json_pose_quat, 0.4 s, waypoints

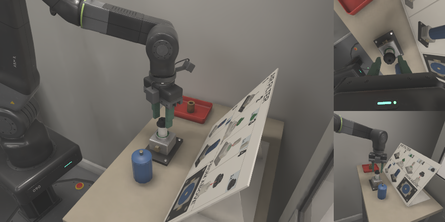R 499 207 1003, -1 -1 -100, 96 -28 0, 46. Camera 815 -247 1443, -44 67 -60, 83 55 0
{"arm": {"position": [0.499, 0.207, 1.003], "rotation": [0.001, 0.799, 0.602, -0.004], "gripper": 0.046}}

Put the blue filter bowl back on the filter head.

{"arm": {"position": [0.502, 0.185, 1.033], "rotation": [0.000, 0.647, 0.762, -0.001], "gripper": 0.077}}
